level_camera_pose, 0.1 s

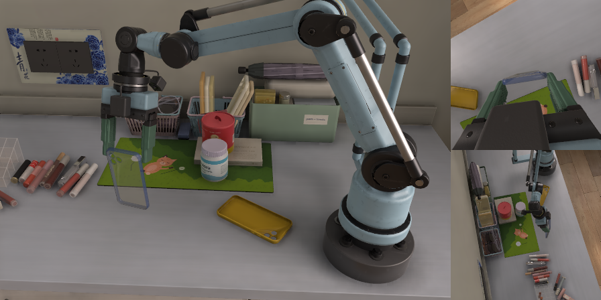R -189 468 687, -10 94 -32, -95 0 30, 73. Camera 604, 0 56 83, 100 -1 0
R453617422490594468405500530073

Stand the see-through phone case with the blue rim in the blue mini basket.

R453613424491596475406500534069
